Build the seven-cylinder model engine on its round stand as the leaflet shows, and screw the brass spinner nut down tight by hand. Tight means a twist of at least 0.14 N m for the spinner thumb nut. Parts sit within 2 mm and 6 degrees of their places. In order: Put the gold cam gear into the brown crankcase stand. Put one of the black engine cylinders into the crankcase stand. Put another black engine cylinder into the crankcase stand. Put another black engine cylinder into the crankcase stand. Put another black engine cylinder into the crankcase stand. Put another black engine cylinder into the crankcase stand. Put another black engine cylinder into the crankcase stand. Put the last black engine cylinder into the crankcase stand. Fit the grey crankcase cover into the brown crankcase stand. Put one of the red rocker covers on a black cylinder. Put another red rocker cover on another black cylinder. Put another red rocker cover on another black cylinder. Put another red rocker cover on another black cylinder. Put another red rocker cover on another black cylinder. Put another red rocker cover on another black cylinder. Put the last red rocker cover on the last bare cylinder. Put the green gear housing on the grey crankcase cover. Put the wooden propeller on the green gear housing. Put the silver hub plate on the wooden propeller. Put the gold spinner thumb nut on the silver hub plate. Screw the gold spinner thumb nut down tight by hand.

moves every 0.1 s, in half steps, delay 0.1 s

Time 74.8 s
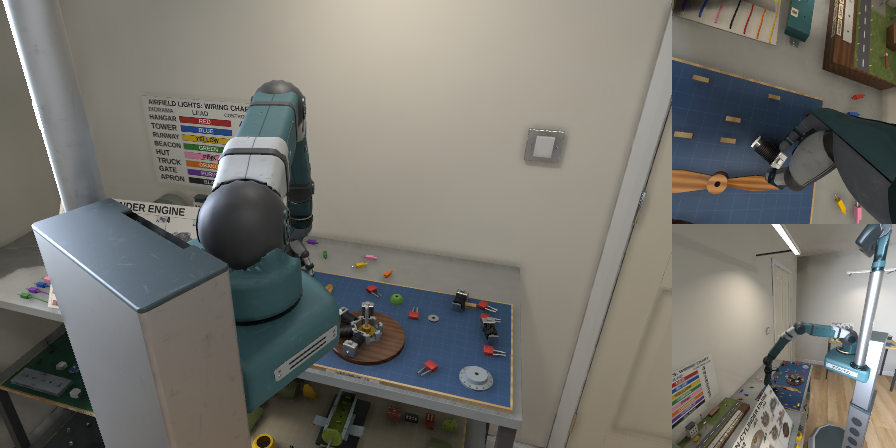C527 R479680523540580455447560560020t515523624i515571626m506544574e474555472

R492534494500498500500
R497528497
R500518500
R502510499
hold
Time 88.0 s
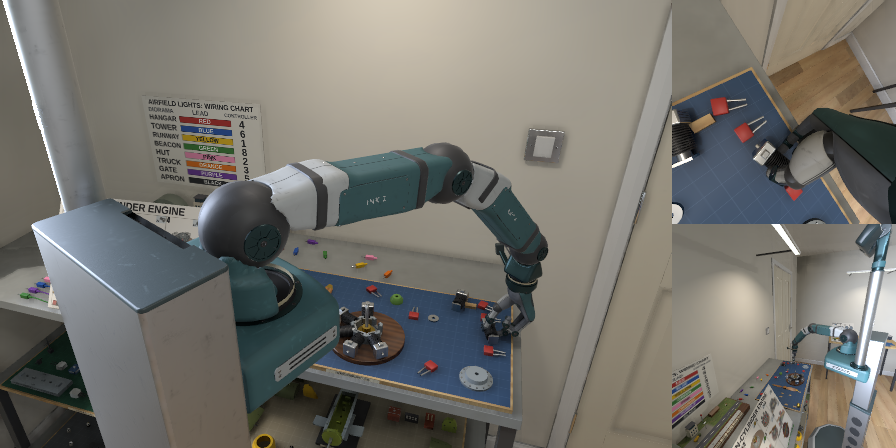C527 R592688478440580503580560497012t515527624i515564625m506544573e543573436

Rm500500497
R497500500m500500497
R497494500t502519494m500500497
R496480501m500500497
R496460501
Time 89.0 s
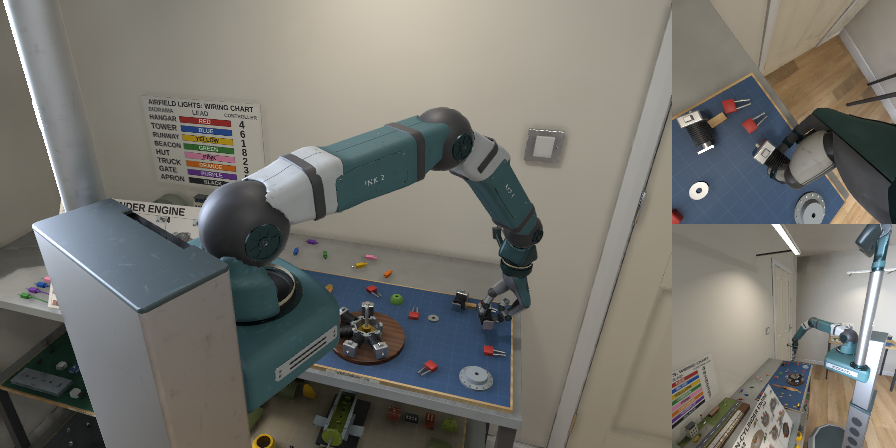C527 R586676478441580508579560490010t515529624i516564625m507544565e541556436

R402494503498546501500
R397498504498546501500m500501499
R397498504498546501500
R394498504500544500500
R394498504500544500500
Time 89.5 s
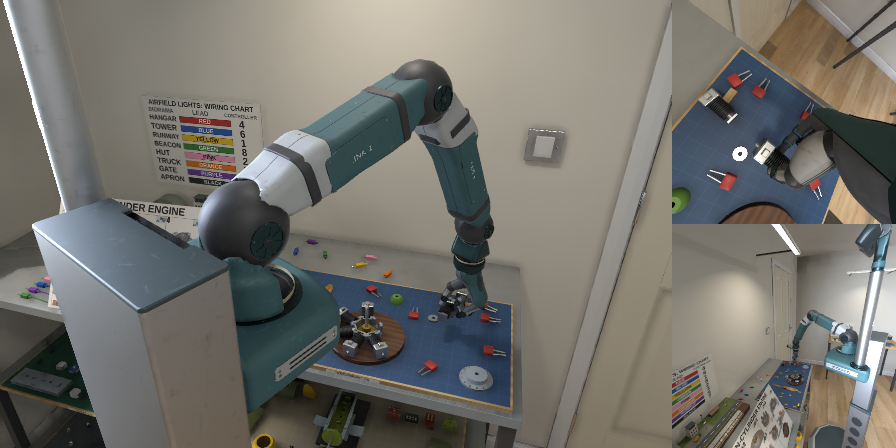C527 R562674480448580530569560460010t515529624i516564625m507545563e532540441

R396500505498542501500
R399502505498538501500
R409504505498532501500
R424508502500526500500
R447512502500518500500
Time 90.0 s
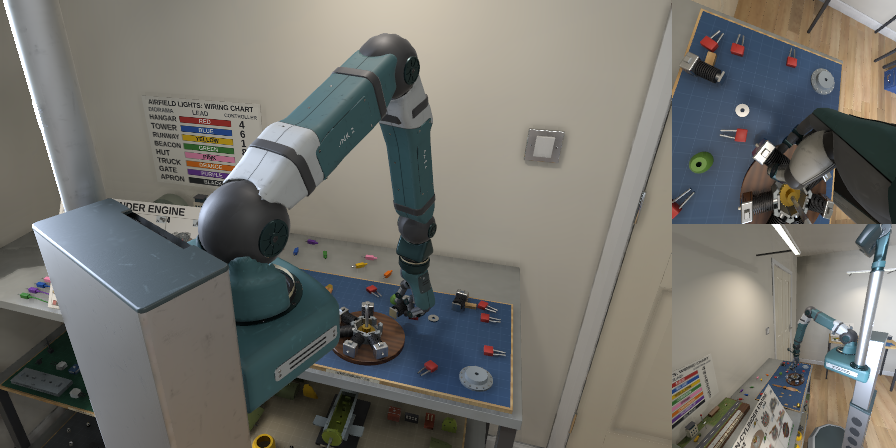C527 R537674482462580546551560439010t515529624i516564625m507545563e519533448

R470512501500512500500
R486510501
hold
hold
hold
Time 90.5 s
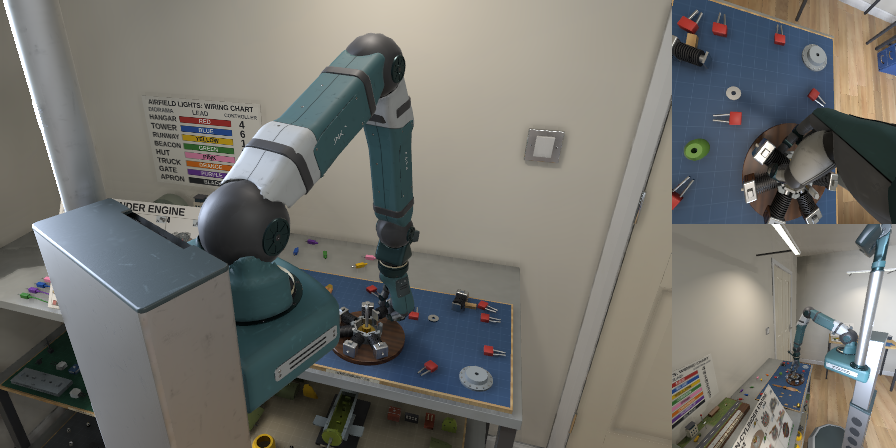C527 R529677483466580550545560434010t515529624i516564625m507545563e515533451

R502504499502502499500
R503508497503506497500
R502510496503504497500
R502510499
R499508498
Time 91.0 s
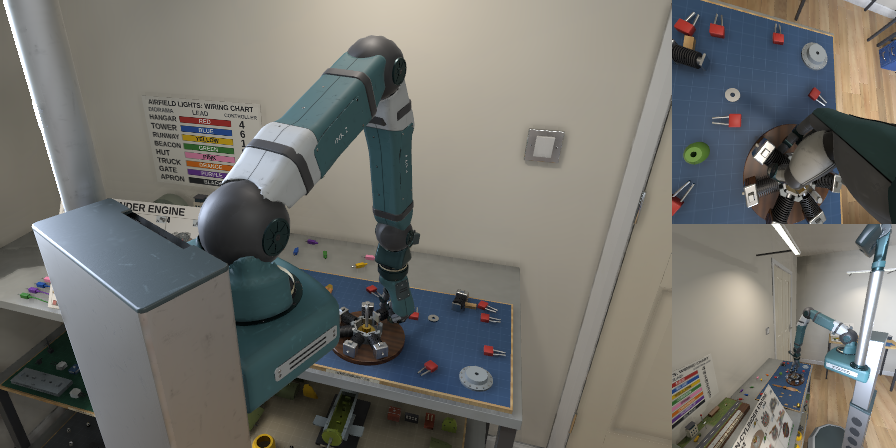C527 R529678482468579552544561434010t515529624i516564625m507545563e516534452

hold
R497502497
hold
R499502498
R499502498t503518494
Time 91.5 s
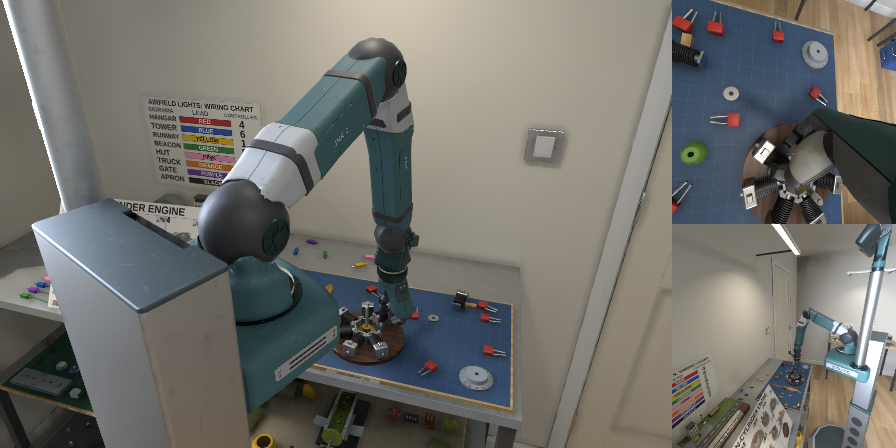C527 R529679482468579552544561434010t516529624i516564625m507545563e516535452

hold
R501502502
R501504502
R500506500
hold
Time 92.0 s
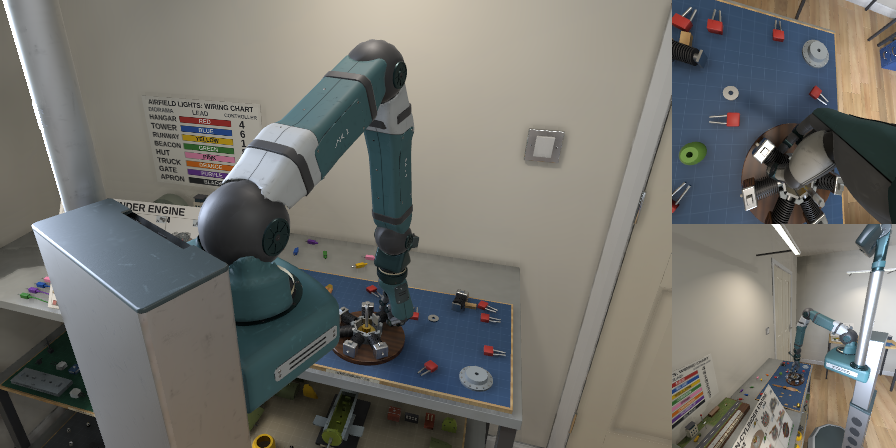C527 R529680482468579552544561434010t517530624i516564625m507545563e516536452

hold
hold
R500504500
R500508500
R502510499
R502512499
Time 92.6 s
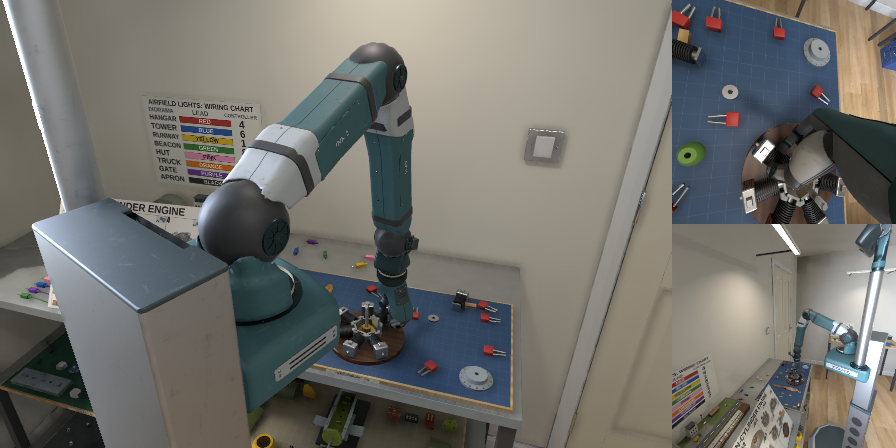C527 R529681482468579552544561434010t517530624i516564625m507545563e516537453

R500512500t501517494
R500510500
R500508500
R500506500
hold
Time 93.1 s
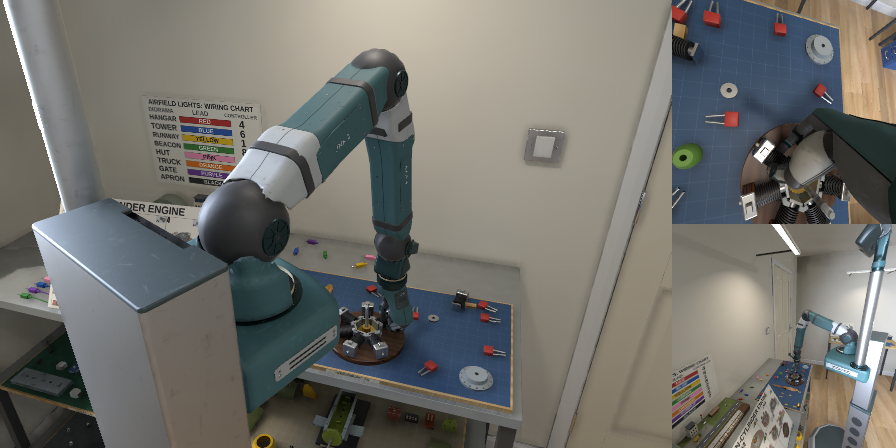C527 R529684482468579552544561434010t517529623i516564625m507545563e517539453

hold
Rt501509498i501491498
Rt499500500i500499500
Rt500498500i500502500
Rt500497500i500504500
Ri500503500
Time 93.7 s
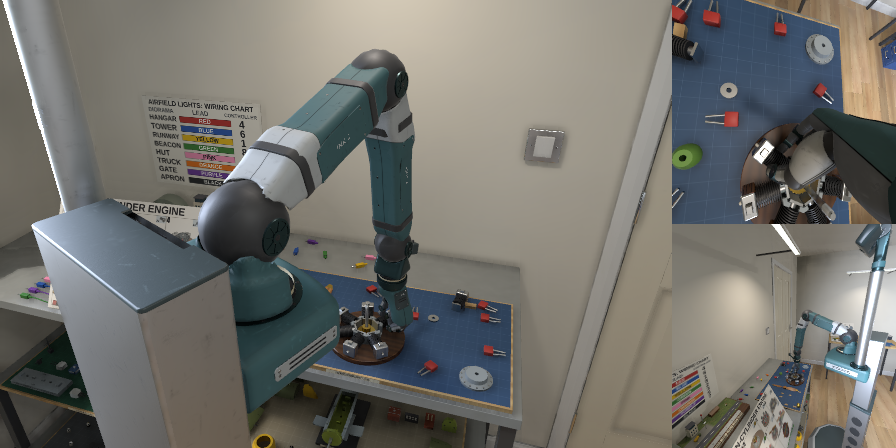C527 R529684482468579552544561434013t516527624i516565625m507545563e517540454

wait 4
R500498500
hold
R500496500t500499500m500499502
Rt500498500i500502500m500499506
Rt499498500m500498507
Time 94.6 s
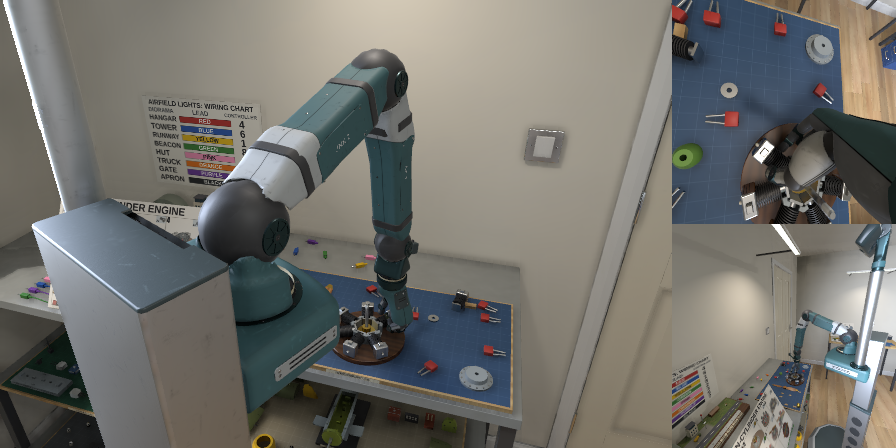C527 R529684482468579552544561434016t516525624i516567625m507545563e517539453

R499494498t499498501i499503501m500499507
R499488498m500500506
R503476500500498500500
R505462503500494500500
R511456507500484500500
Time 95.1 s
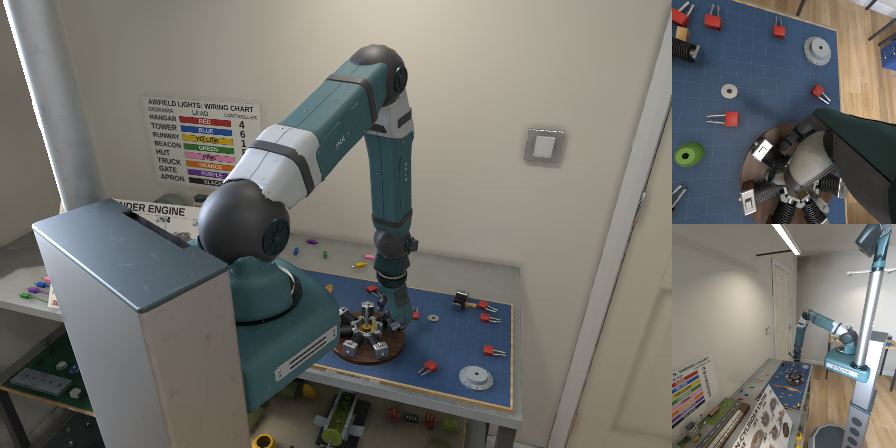C527 R529681482468579552545561435019t515523625i515571626m507543573e516537453

R519458510500470500500
R530470517499452498500m500500501
R537484524499436498500
R544494529499426498500
R544498529497422500500
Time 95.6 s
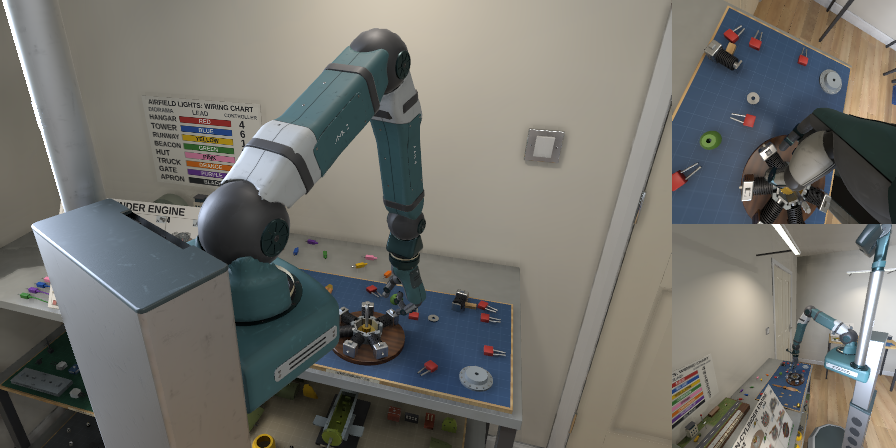C527 R534673485454580539564560452019t515523625i515571626m507543574e517532449

R542500530497420500500
R541500531499420498500
R540500530499418498500
R540500530499416498500
R538500531499416498500
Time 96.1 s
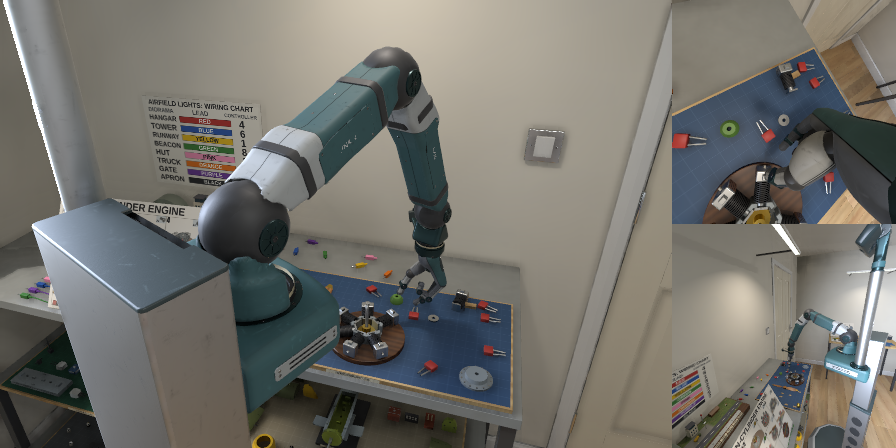C527 R543673490441580503580559498019t515523625i515571626m507543574e522539450

R535500531499414498500
R533500530499414498500
R531500529500414500500
R533500527500414500500
R532500526500412500500
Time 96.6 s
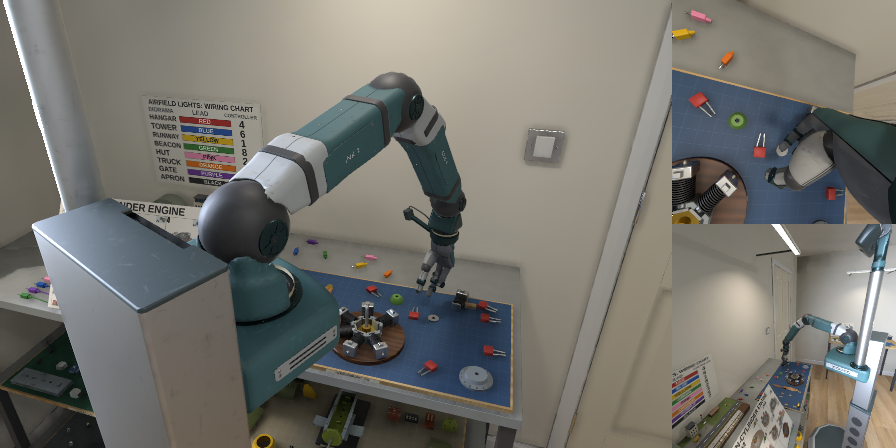C527 R554673497459580457556560558019t515523625i515571626m507543574e524549452

R530500524500412500500
R530500524500412500500
R531500522500412500500
R529500520500412500500
R531500519500414500500
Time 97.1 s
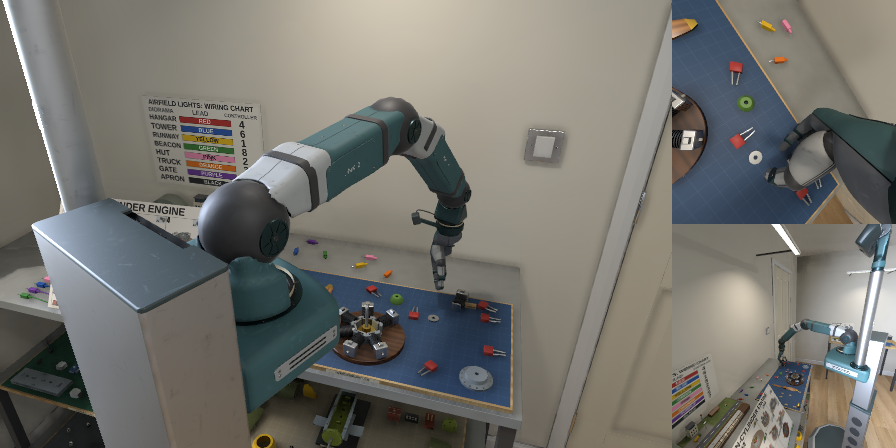C527 R564672503501580440499560580019t515523625i515571626m507543574e524560455

R531500519500414500500
R531502516500416500500
R530504514500418500500
R527512511500428500500
R523518509500442500500
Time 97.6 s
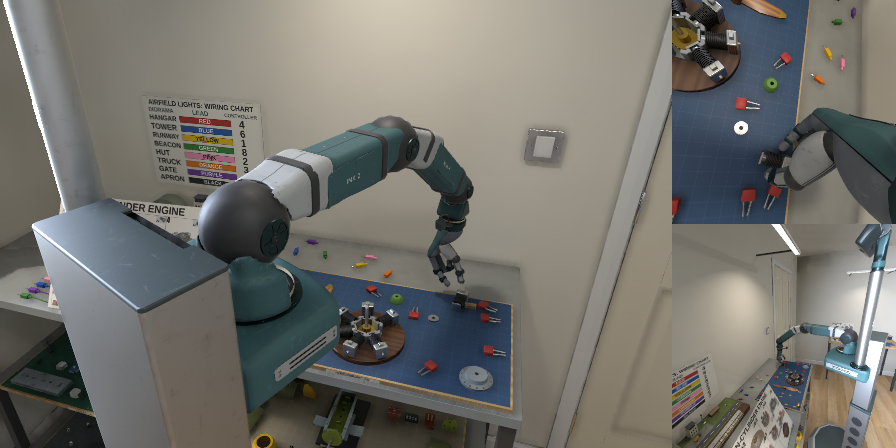C527 R572673507538580454449560562019t515523625i515571626m507543574e524568456

R516524507500462500500
R508522504500480500500
R504516502500492500500
hold
hold
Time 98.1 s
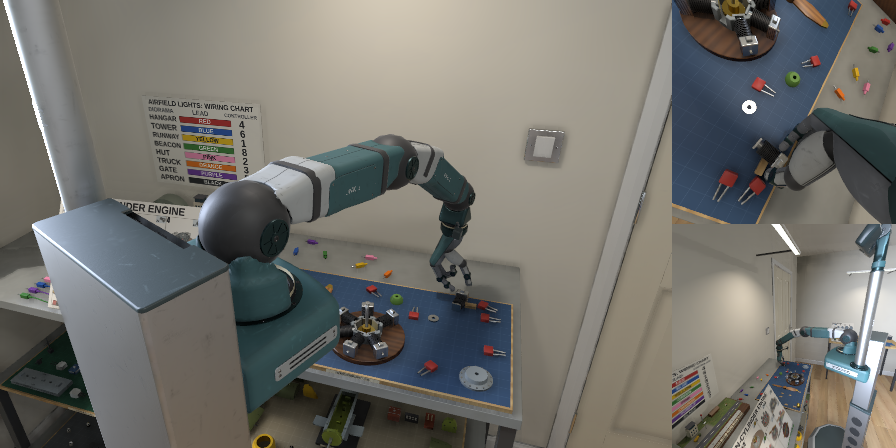C527 R577678510553580471430560538019t515523625i515571626m507543574e524576456

hold
R497506497
R496512495
R496524493
R495532491500498500500
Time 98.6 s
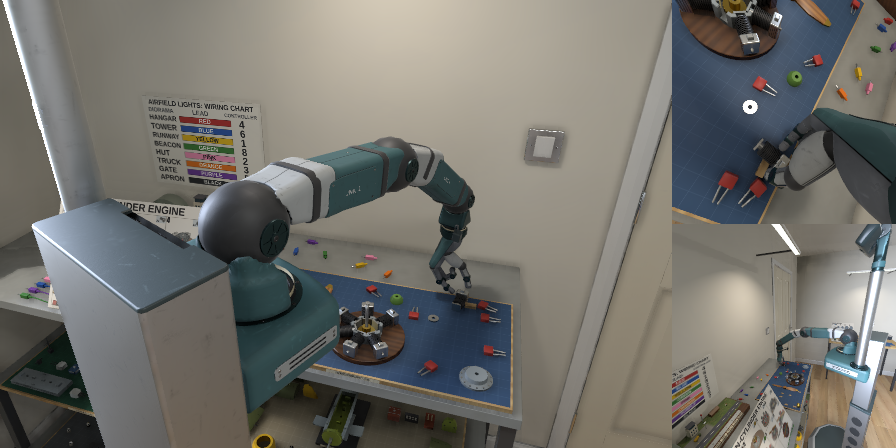C527 R577680509553580471430560538019t515523625i515571626m507543574e524577456

R496536493
R498532494
R499526496
R500516500
R500512500i500501500
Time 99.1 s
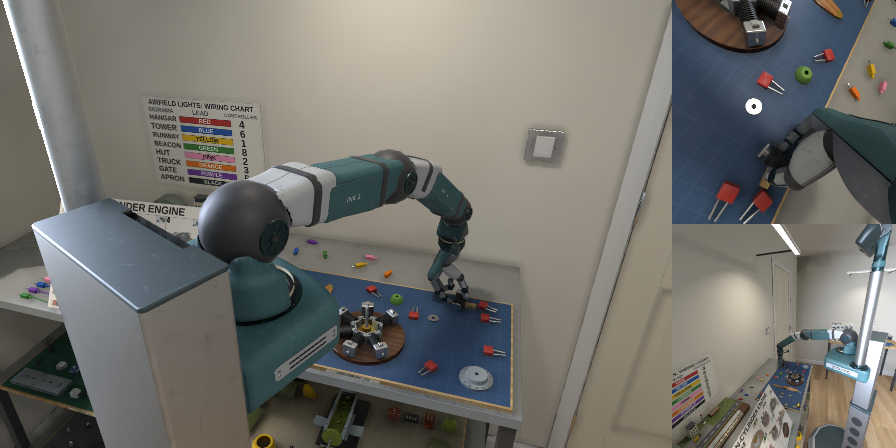C527 R576687508553580471430560538018t515523625i515569625m507543574e524582455

Ri500503500
hold
Ri499506501
Rt500506500i499499501
Ri500494501
R505508496t500506500i500498501
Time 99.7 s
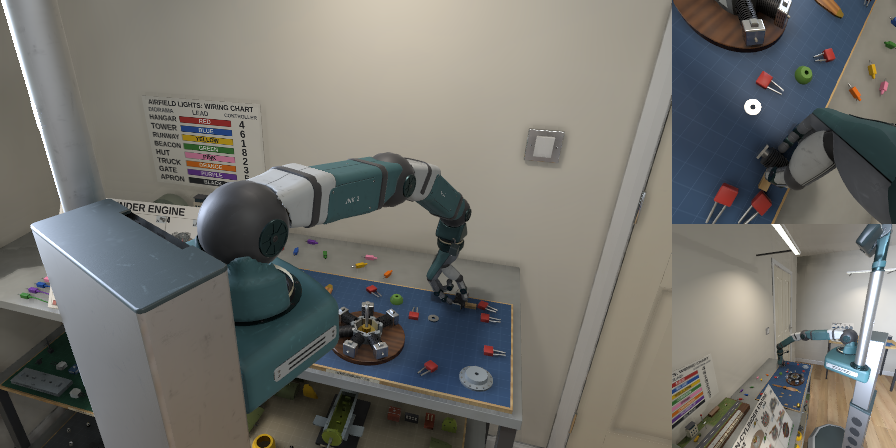C527 R576687508553580471430560538016t515524625i516567625m507543574e524584455

Rt500501499i500496500
Rt500506498i500498499
Rt500512497i501492498m500500497
R503504497t501518496i502487496
R503494497t501518496m500500497
R502484496500502500500i502486495m500500497
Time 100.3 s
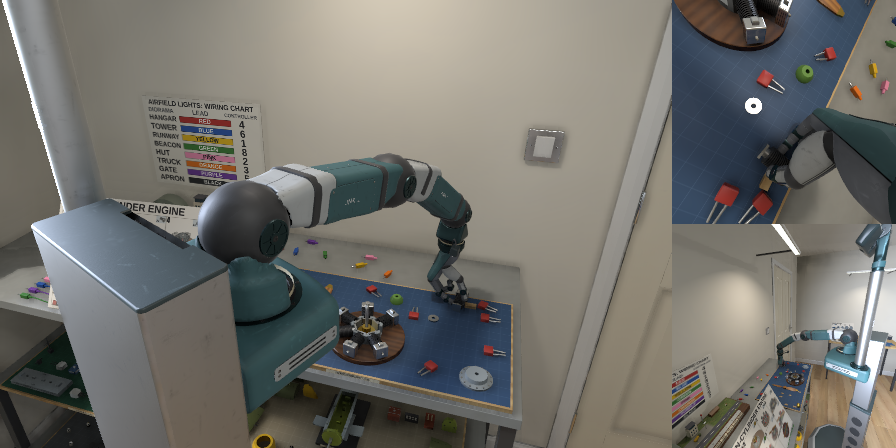C527 R576688508553580471430560538011t515527624i516563625m507544572e524584455

R499464496500506500500m500500497
R492446491500514500500t502515496m500500497
R481444480500530500500
R471456467500548500500m500500497
R462476454500568500500
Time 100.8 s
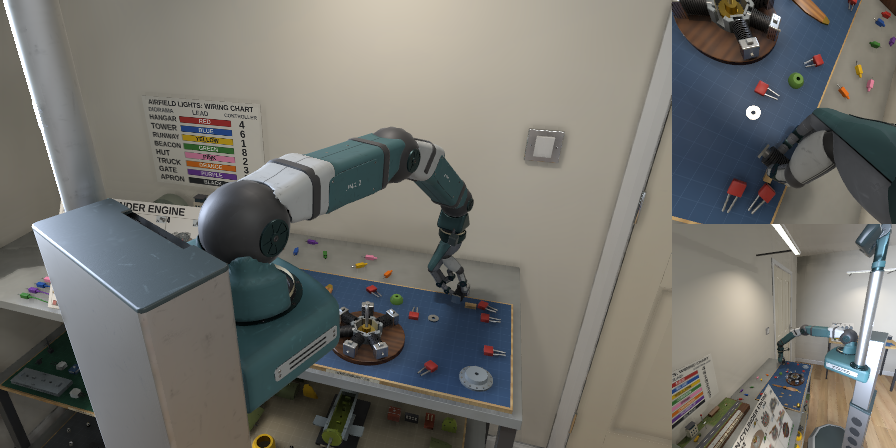C527 R575679505550580466434560545010t515528624i515563625m507544568e525570455

R456490443500582500500
R454498437498590501500m500500497
R452498436498592501500
R454500434500592500500
R454502434500592500500m500501498
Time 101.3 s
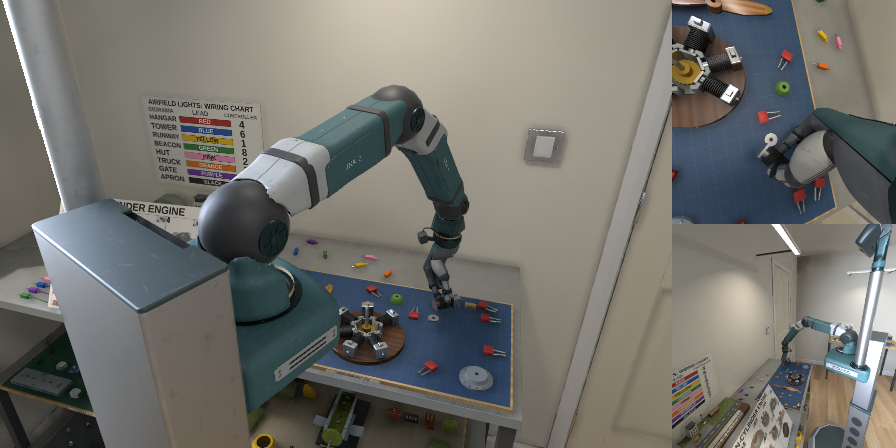C527 R562676490516580442479560577010t515528624i515563625m507544564e525552452

R458514439500582500500
R465526448498568501500
R478542467498546501500
R486552480498528501500
R495546491500512500500
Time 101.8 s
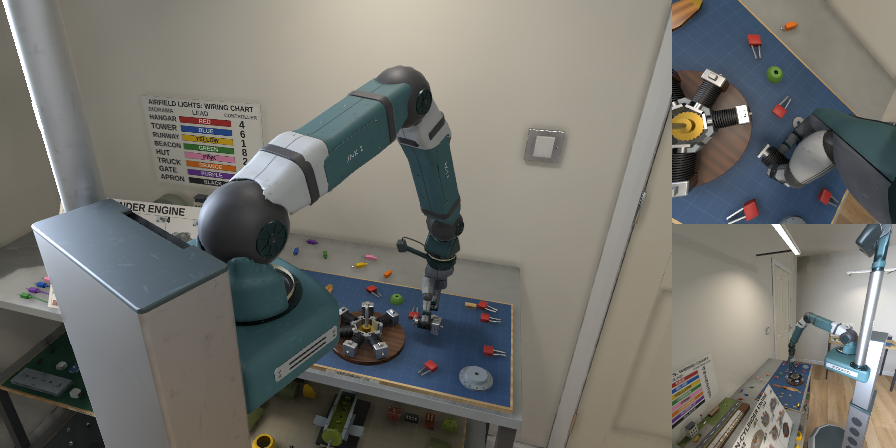C527 R551680477477580444530560574011t515528624i515563625m507545562e527546449

R497534497
R500518500
hold
hold
Rt501513497i502490497
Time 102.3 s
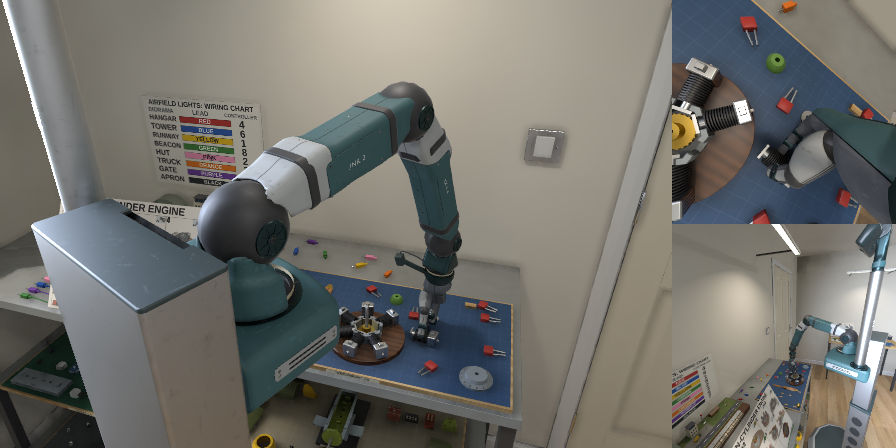C527 R550688476474580445534560572011t515527625i515562625m507545562e528552450

Rt500504499i500497499
Rt500499500i500501500
Rt500497500i500503500
R500500500t500496500i500505500
Rt500496500i500507501m500499505
Ri500509501m500499506
Rt500500499i499510501m499500506
Ri499511501m499500506
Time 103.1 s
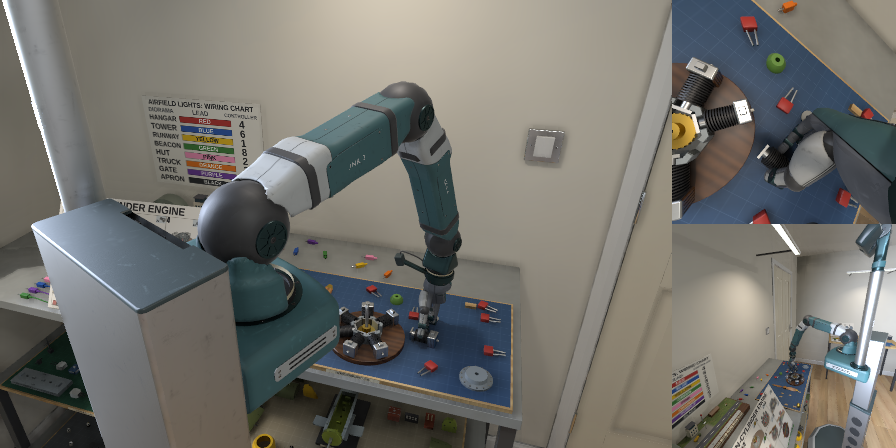C527 R550688476475580445534560572018t515522625i516566624m507544567e528552450

Rt500501500i499511502m499500506
Ri499512502m500499504
Ri499513502m500500502
R501500502m500500501
Ri498514502
R501500502i498515502m500500501
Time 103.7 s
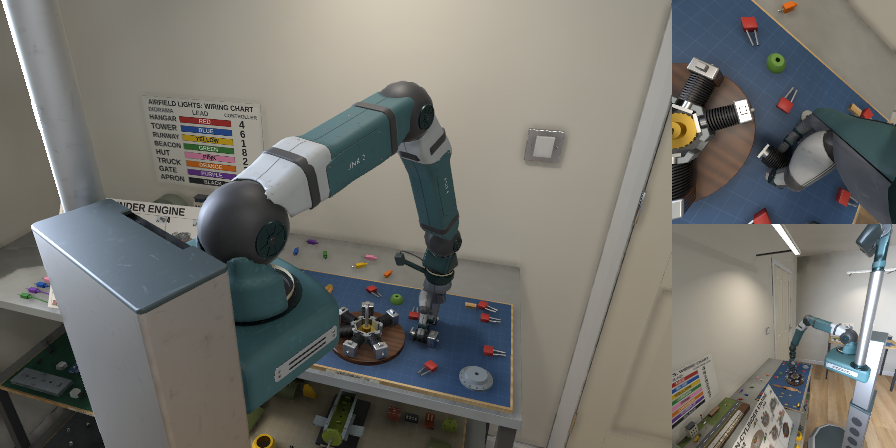C527 R550687475474580445534560572018t515523625i516567625m506543573e528551450

R501500502i498515501
R503500503i498515501
R503494503
R503486503502500499500i498514501
R502476499506500495500i498512500
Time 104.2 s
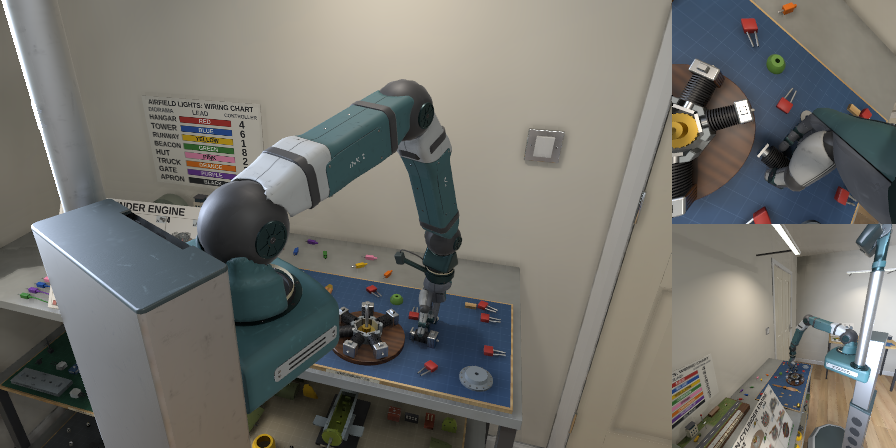C527 R550686475475580445533560572020t515522625i515572626m506543574e528550449

R502466496511500491500i499507500
R504460492522498479500i500495500
R507462489533496468500i501489500
R509472482543494457500i501489500
R509482480546496452500i501493499
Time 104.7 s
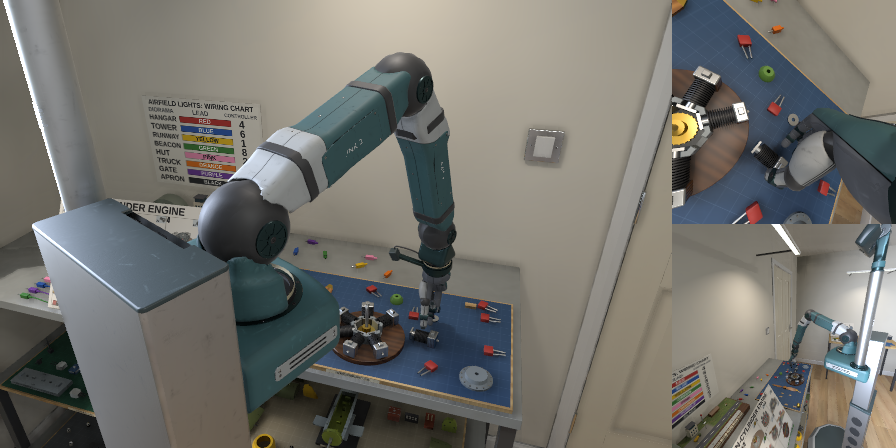C527 R552679475487590458540544581023t515523625i514578626m506543574e526538446

R508494481541496456500
R506504485532498463500
R505510491519498476500
R503512495510498487500
hold
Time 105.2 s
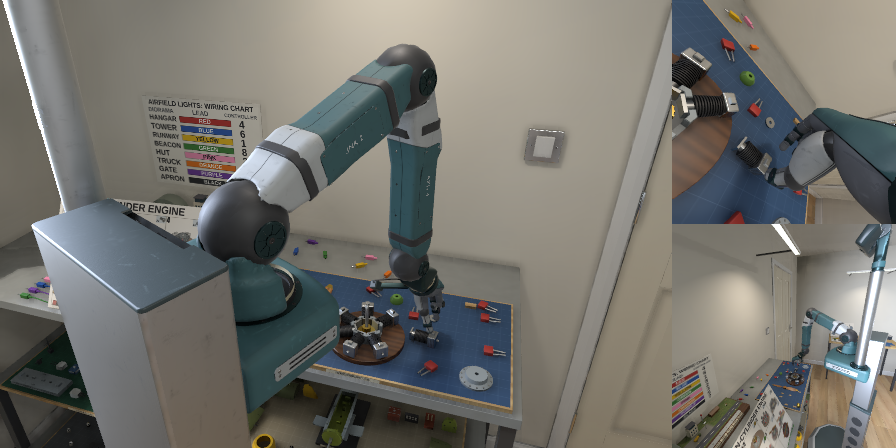C527 R555677472520597487545502589020t515523625i515571625m506543574e527537444

R500504500502500499500
R500502500
hold
hold
R496504501
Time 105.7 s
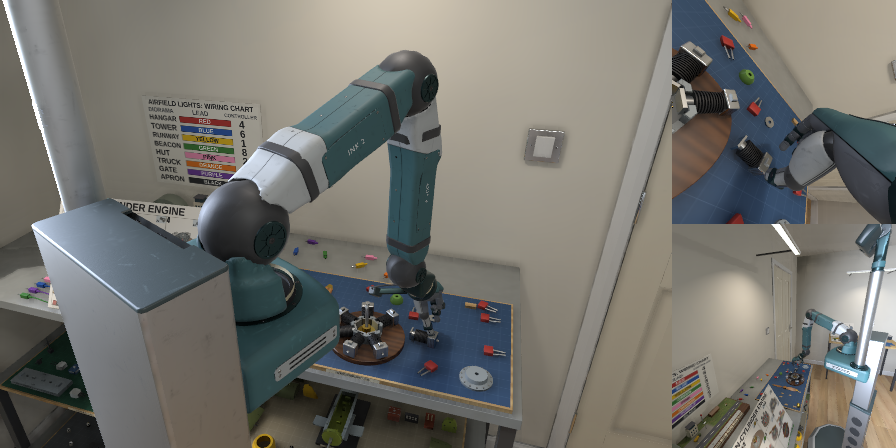C527 R555678472522597489545500589020t515523625i515571625m506543574e528539444

R491510502500498500500
R485520504499496498500
R481530505499494498500
R483534504
R487534503500496500500
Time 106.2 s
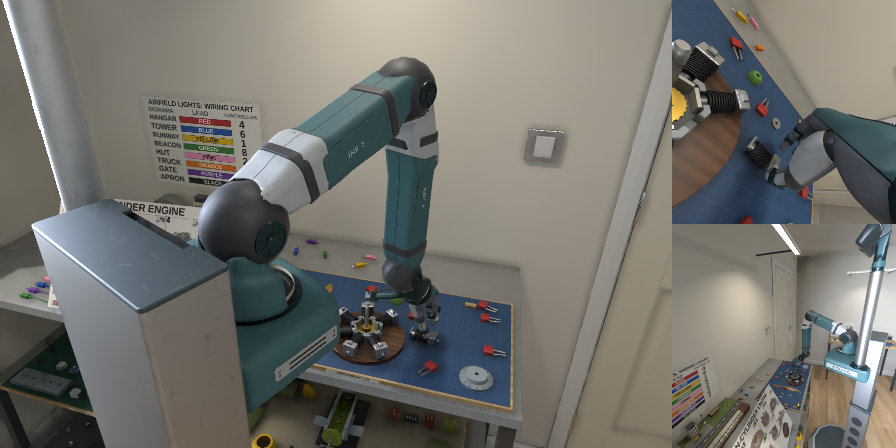C527 R552682473523597489543500591020t515523625i515571625m506543574e527542446

R494528502
R498520501
hold
hold
hold
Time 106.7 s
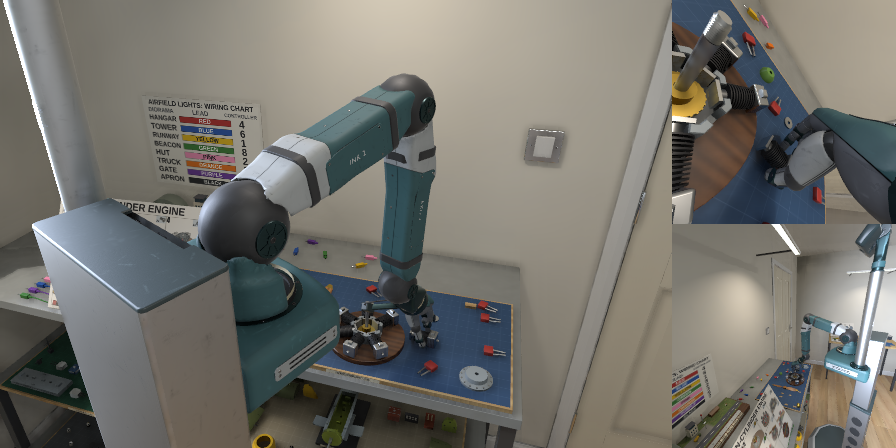C527 R551688473523597490541500591020t515523625i515571625m506543574e528548448

Rt500511500i500489500
Rt500506499i500495499
Rt500504500i500497500
Rt501506498i501494498
Rt501515496i502485496m500500497
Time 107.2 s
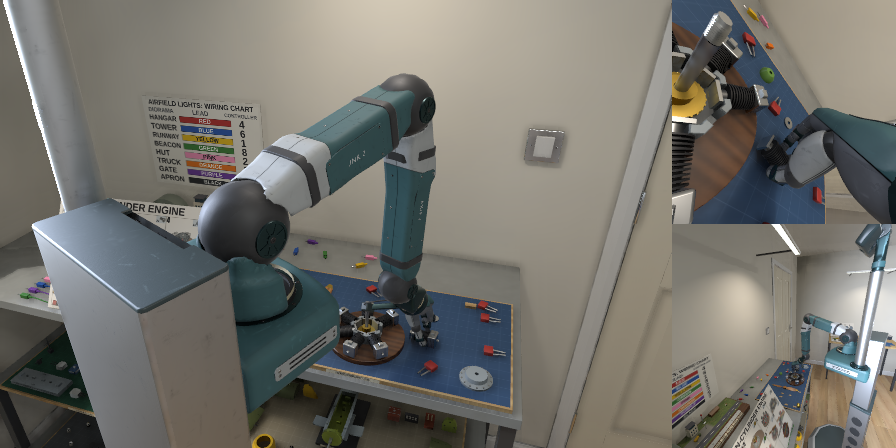C527 R551688473523597490541500591014t515527625i515567625m506543574e528548448

Rt502523493i503477493
Rt502523492i504476492m500500497
Rm500500497
Ri504478492m500500497
Rm500500497
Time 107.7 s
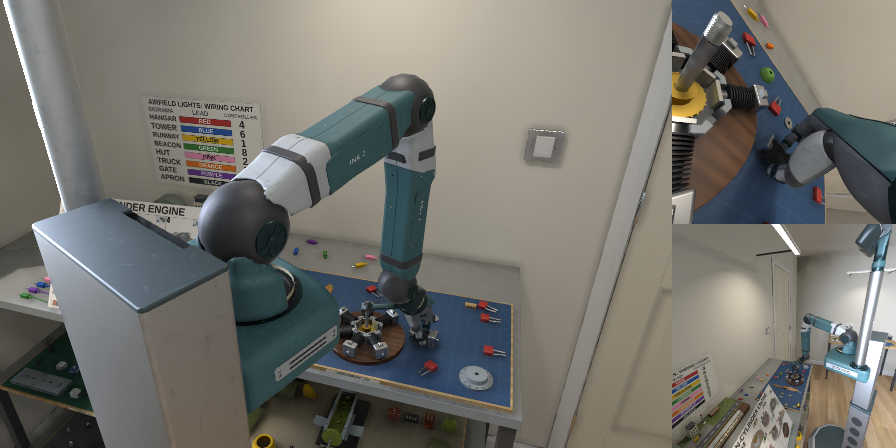C527 R551688473523597490541500591010t515529624i517565625m506543570e528548448

R500496500m500500497
R500492500
R497480500m500500497
R493468498
R483460498500498500500m500500497
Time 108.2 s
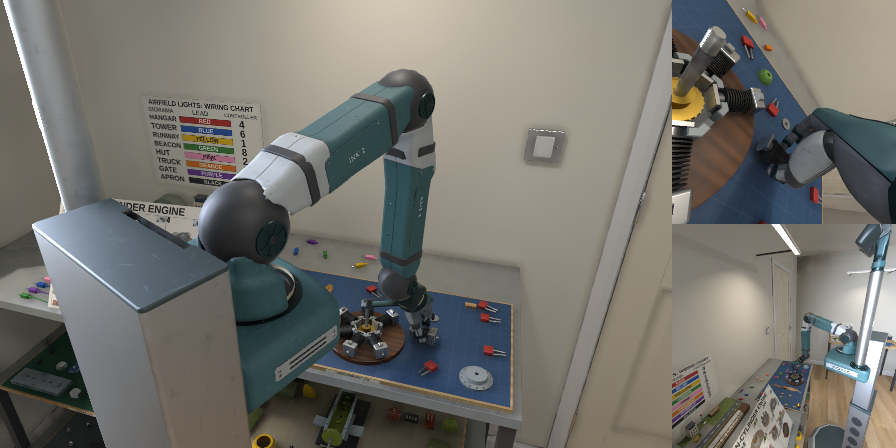C527 R550685473523597490541500591010t515529624i517565625m506544566e528546448

R469456497500494500500
R452460498500492500500
R438470497500488500500t503522493m500501499
R432484496500488500500
R439494495500488500500
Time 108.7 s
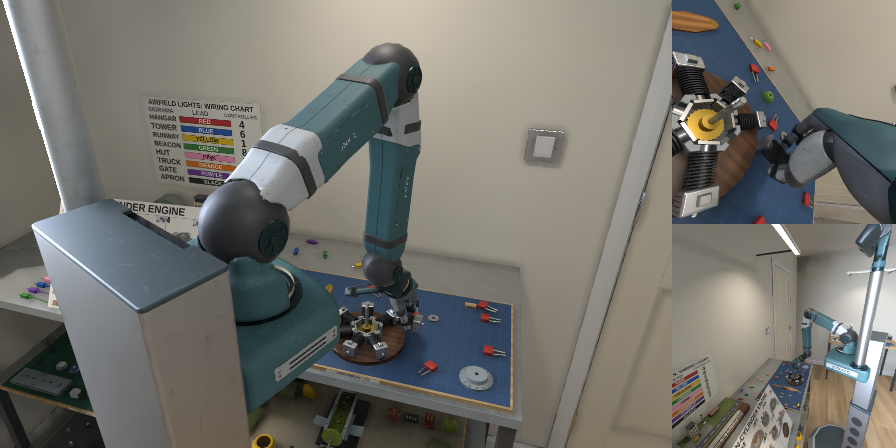C527 R540676472524597492535499594011t515529624i517565625m506544563e522537448

R455502498501492502500
R472506500
R487508500498498501500
hold
hold
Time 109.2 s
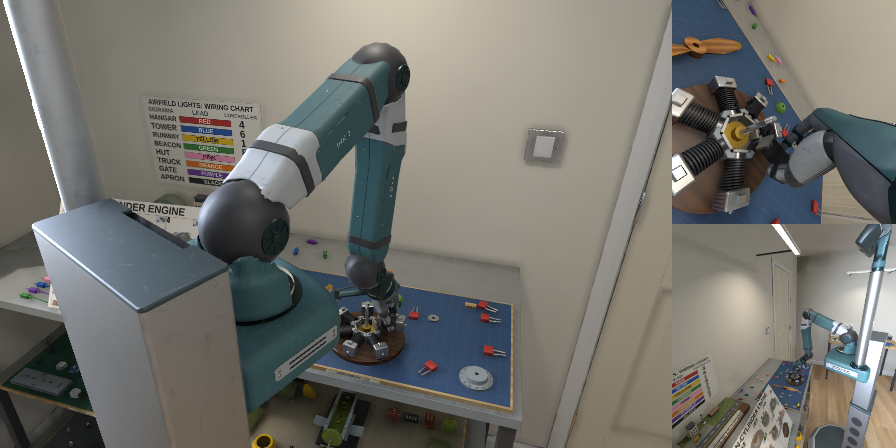C527 R531677472524597493530500596011t515529624i517565625m506544563e517537452

hold
R499504498501502502500
R499508498503504503500
R500510497504504502500t504523493m500501500
R502510499504504502500
R502508499
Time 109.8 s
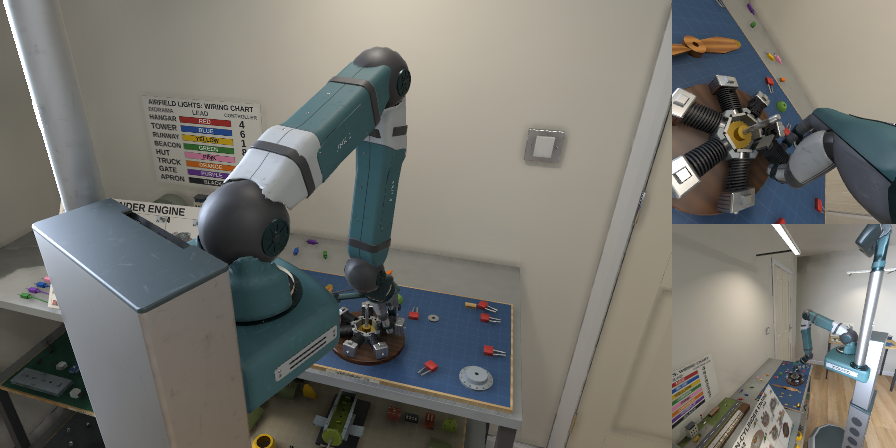C527 R531679471523597494532499595011t516529624i517565625m506545563e518539452

R500506500
R500506500500500500500
R500506500
R500506500
R497504500
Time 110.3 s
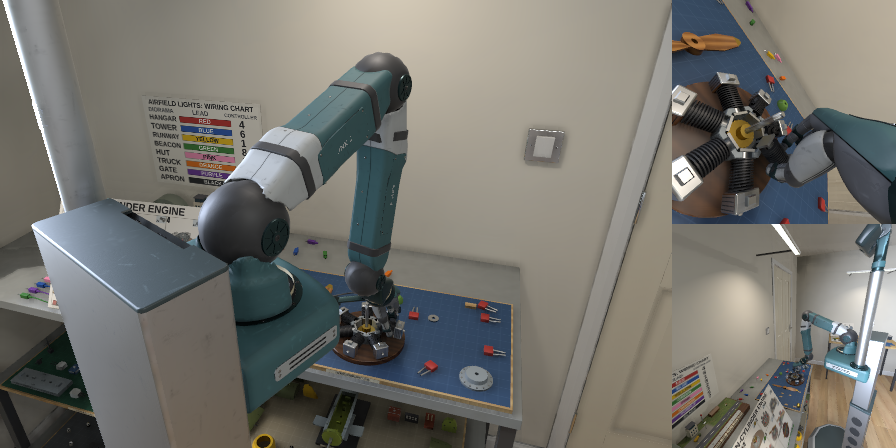C527 R531680472522597494533498594011t517529624i517565625m506545563e519541453

hold
R497502500
R497502500500498500500
hold
R500502500
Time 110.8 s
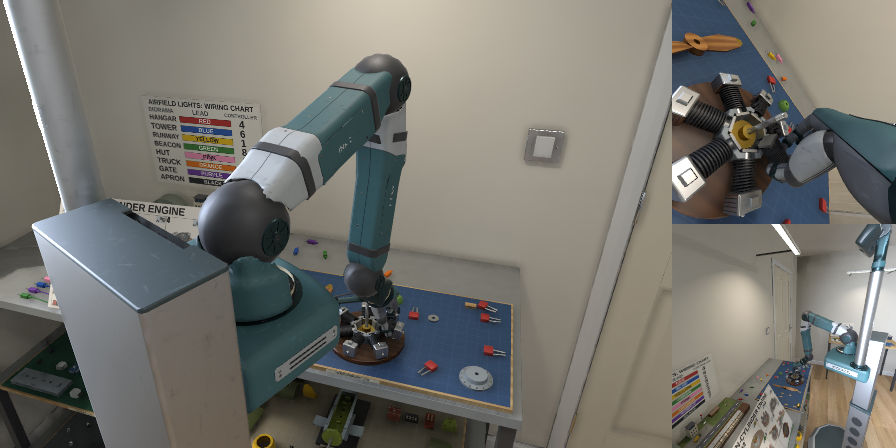C527 R531681472522597494532498595011t517529624i517565625m506545563e518541453

R502504499500500500500
R502506499
R502506499
hold
R500504500
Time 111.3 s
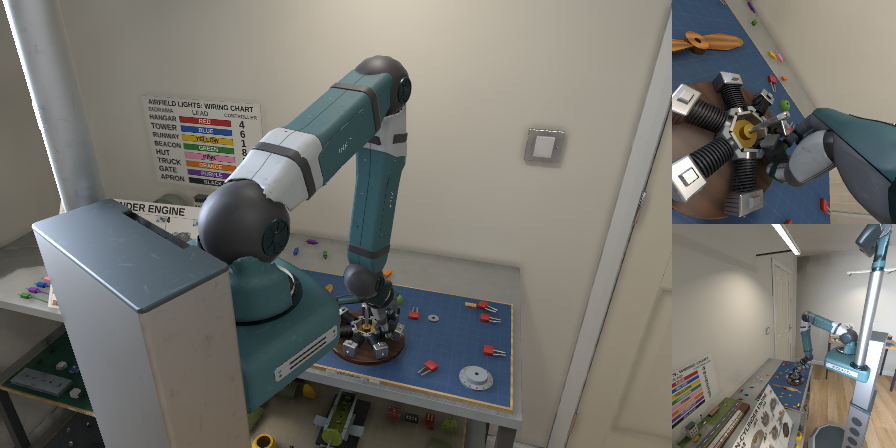C527 R531681472522597494532498595011t517529624i517565625m506545563e518542454

hold
hold
R502500499
R502496499
R502494499
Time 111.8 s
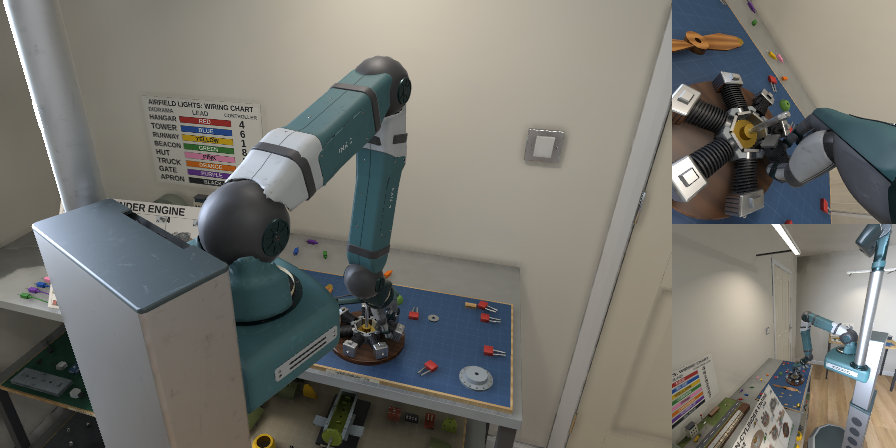C527 R531681472522597494532498595011t517529624i517565625m506545563e518542454

R502494499
R502492499t501516495i501484495
R502488499t501509497i500490497
R500484500t500509497
R500482500
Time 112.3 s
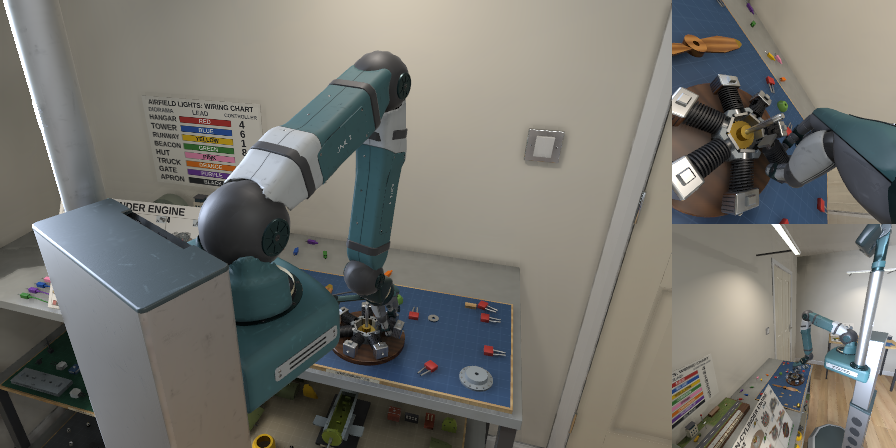C527 R531679472522597494532498595012t517528624i515565625m506545563e518540453

R500486500
hold
R500502500
R500506500
hold
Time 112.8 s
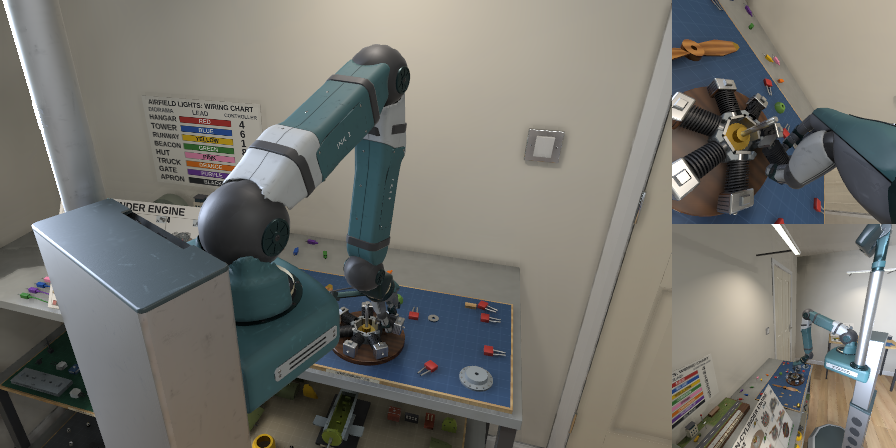C527 R531677472522597494532498595012t517528624i515565625m506545563e518538452

hold
R500500500
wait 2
R503494500
R509488498499500498500
R522484495497500497500
R538484492496500493500t499511498
